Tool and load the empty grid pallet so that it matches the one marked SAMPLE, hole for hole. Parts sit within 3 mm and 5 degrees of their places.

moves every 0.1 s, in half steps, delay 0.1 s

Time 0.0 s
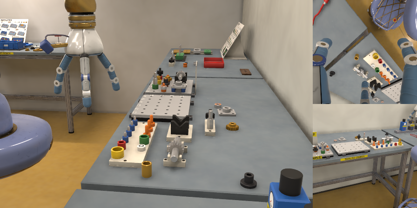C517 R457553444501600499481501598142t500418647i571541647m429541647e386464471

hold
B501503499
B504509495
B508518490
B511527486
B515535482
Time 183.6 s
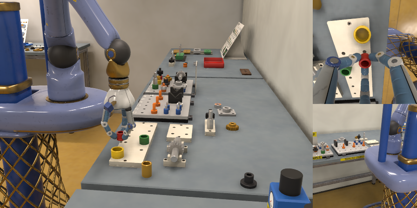C517 R471599489501600499427501568021t500482646i516509646m484510646e424477517

R502468501e484490513
R503474512i488493494m514491492
R505480527
R504488537500502500500
R505498545
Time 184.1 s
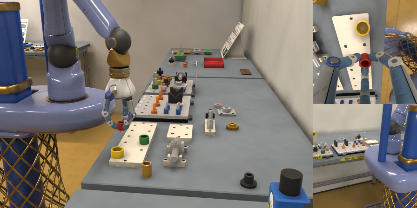C517 R472592493501600499427501568021t500482646i516509646m484509646e421474522

R508502547500504500500
R510502549502506501500
R512500553502506501500
R513500554501506498500
R511500557501508498500
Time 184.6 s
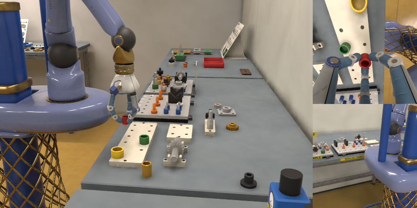C517 R474593506501600499430501571021t500482646i516509646m484509646e423471529

R506500561500508500500
R506500561500506500500
R507500562503506500500
R508500565503508500500i488494494m514490492
R509498566500508500500t501512495i486492493m516489491
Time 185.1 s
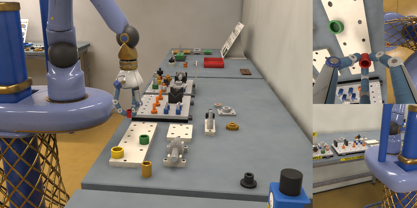C517 R476593523501600499435501576021t500482646i516509646m484509646e426468537

R511496567500508500500t501511496i488494494m514490492
R509498566502508501500
R512500568503508500500t501513494i486492493m516490491
R514500570503508500500t501514493i484491492m518489489
R511500570500508500500t501513494i486492493m516490491
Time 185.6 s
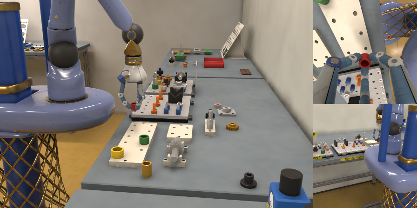C517 R479592542501600499441501581020t500482646i516509646m484509646e428467545

R511500570500508500500t501511495i488493494m514491492
R509500569503508500500t501512494i486492493m516489491
R509500569503508500500t501514493i484491491m518488489
R509500569503508500500t501516492i482490490m520487487
R511500570502508501500t501515492
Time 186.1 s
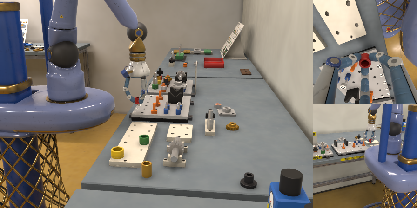C517 R481592561501600499448502585020t500483646i516509646m484509646e431467550

R513502571500508500500t501515492
R513504571501508498500t501510495i489493494m514491492
R512500568503508500500t501510495
R510498564503508500500t501512494i486492493m516490491
R512500563500508500500t501511495i488494494m514491492
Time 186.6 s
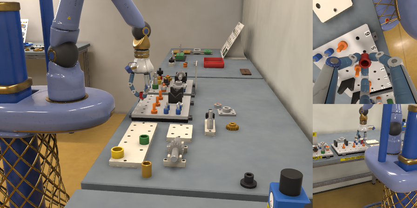C517 R484593580501600499454501589020t500482646i516509646m484509646e439468552

R513502561500508500500t501511495
R512502563503508500500t501511495
R508500560503508500500t501511495
R508500560501506498500
R510500559500506500500
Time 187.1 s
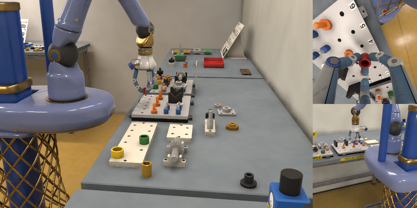C517 R487593597501600499461501592020t500482646i516509646m484509646e447471556

R509498556500508500500
R509498553501508498500
R507500552503506500500
R507500552502506501500
R508500547500506500500
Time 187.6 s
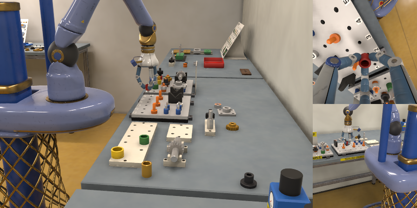C517 R489593612500600499467501595020t500482646i516509646m484509646e455474563

R508500545501504498500
R506500543501502498500
R506500541
R505506535
R505510529
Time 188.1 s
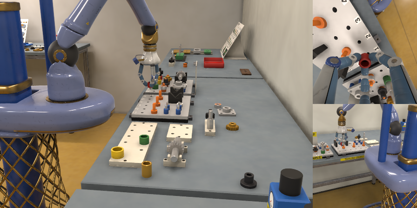C517 R491593624501600498470502595020t500482646i516509646m484509646e460478569

R502518520
R501522508
R500522503t501511495m513491493
R499518502t501511495
R497512500t501511495
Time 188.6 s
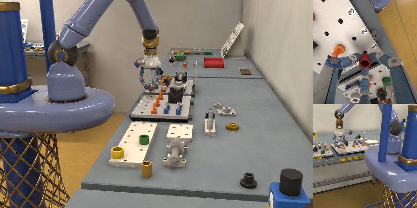C517 R492598627501600499470501595020t500482646i516509646m484509646e464482573

Rt501511495
Rt501511495
Rt501511495
Rt501511495
R501500498t501511495
R501502498t501511495
R501504498t501511495
R500506500499500502500t501511495
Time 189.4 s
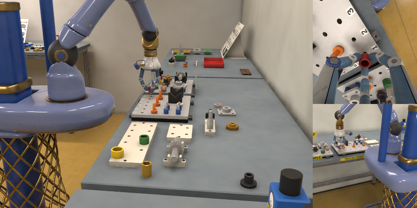C517 R492600627501600499470501595020t500482646i516509646m484509646e465482573

R500506500t501511495
R501506498t501511495
Rt501511495
R498504499t501511495
Rt501511495
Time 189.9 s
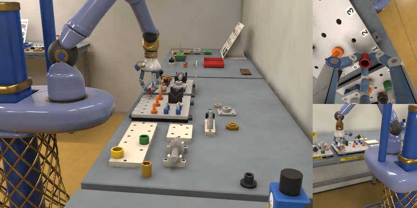C517 R492601627500600498470502595020t500482646i516509646m484509646e466483574

Rt501511495i488493494
Rt501511495
Rt501511495
Rt501511495
R500500500t501511495
R500502503t501511495
R500506503t501511495
R502508501t501511495
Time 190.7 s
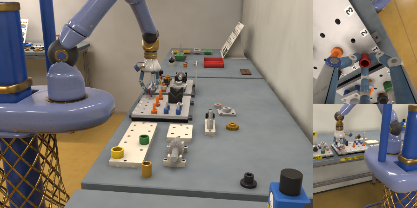C517 R492602627500600498470502595020t500482646i516509646m484509646e466484574

R500508500t501511495
R500508500t501511495
R498508499t501511495
R500508497t501512495
R501506498t501511495
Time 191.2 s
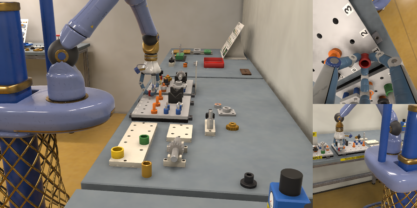C517 R492605627500600498470502595020t500482646i516509646m484509646e468485575

R500504500t501511495
Rt501511495
Rt501513494i487492493m516490491
Rt501514493i485491492m518489489
Rt501516492i483490491m520488488
Rt501512494i487492493m515491491
Rt500504498i495497498m505497498
Rt500499500i501500500m499500500
Rt500499500i501501500m499500500
Rt500498500i502501500m498501500
Rt500498500i502501500m498501500
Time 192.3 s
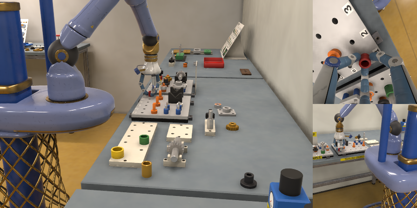C517 R492605627500600498470502595024t500480646i518510646m482510646e468485575

Rt500494500i505503500m495503500
Rt500494500m495503500
Rm497502500
hold
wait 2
R500490500
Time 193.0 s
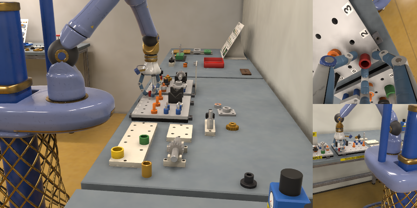C517 R492605627500600498470502595036t500474646i522513646m477513646e468485575

R500482500
R500476500
R500474500
R501472498
R501470498t500496500i503502500m497502500
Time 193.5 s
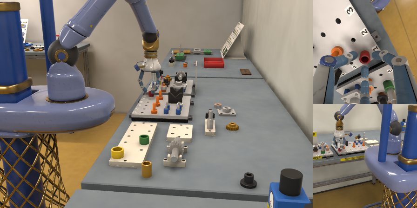C517 R492601627500600498470502595036t500474646i523513646m477513646e466483574

R501468493t500492500i507504500m493504500
R498472483
R496480469
R494490459
R493498454499502502500
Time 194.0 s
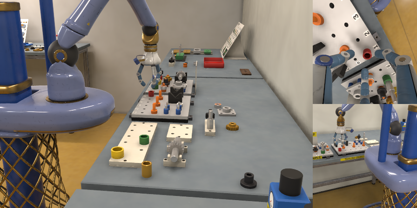C517 R492593624501600498470502595051t500466646i529516646m471517646e461479570

R493502451499504502500
R490502449500504500500
R488500447498506499500
R489498446497508500500
R492498445499508502500
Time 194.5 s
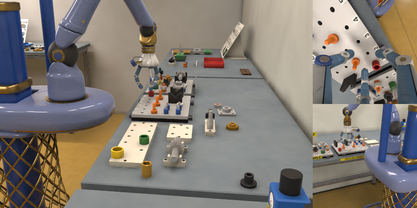C517 R489593610501600498473502596052t500466646i529517646m471517646e454474564

R492500443500508500500
R489502440500508500500
R490502439500508500500
R491500437500508500500
R488498434499508502500
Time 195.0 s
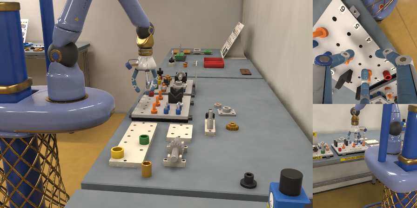C517 R487594594501600499481501598052t500466646i529517646m471517646e446471558

R487496433499508502500
R489498430500508500500
R489500430498510499500
R489500430497510500500
R490500429499508502500
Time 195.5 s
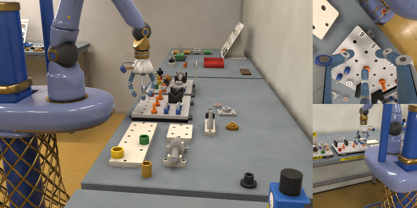C517 R484593576501600499489501599052t500466646i529517646m471517646e437468555

R490500429500508500500
R491498431498510499500
R489500433497510500500
R489502433499508502500
R491500431500508500500
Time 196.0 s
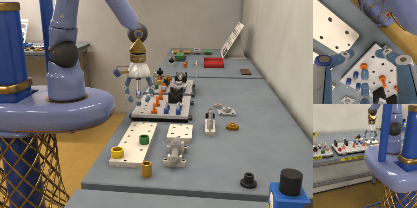C517 R481593557500600499497501600052t500466646i529517646m471517646e432466552

R489498430498510499500
R487498429497510500500
R489498427499508502500e491502475
R489496427500508500500
R487494429498510499500
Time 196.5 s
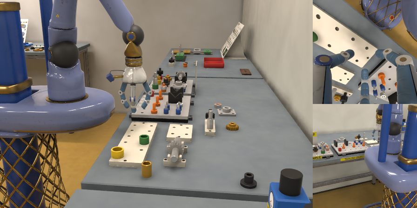C517 R479593538500600499505501600052t500466646i529517646m471517646e430467548

R490496436497510500500
R491498437499508502500
R488500437500508500500
R487500439498508499500
R488500437497508500500
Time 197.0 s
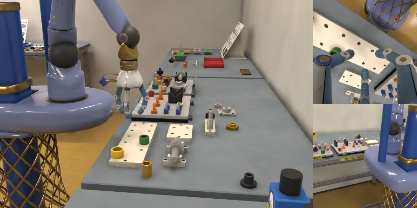C517 R476593520500600499514500599052t500466646i529517646m471517646e428468541

R490500439499508502500
R492500440500508500500
R493498444498508499500
R493500448498508499500
R490500449499508502500
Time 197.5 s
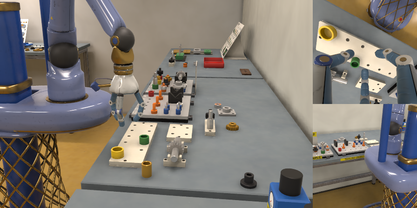C517 R473593503500600499521501598052t500466646i529517646m471517646e428470534

R490500449499506502500
R491498450498506499500
R493498454498506499500
R494500457500506500500
R495502458500506500500
